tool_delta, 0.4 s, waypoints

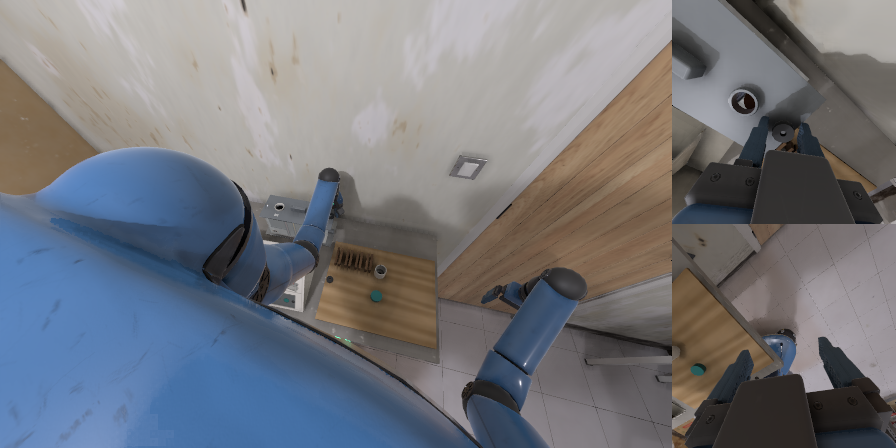R 516 720 180, 0 100 0, 79 0 -62, 94. L -23 785 595, 0 100 1, 96 -1 28, 42. Base. Head 38 55. Camera 936, 0 82 57, 100 0 0

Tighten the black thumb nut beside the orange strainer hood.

R500500500 L500500499500500500491 B500500500
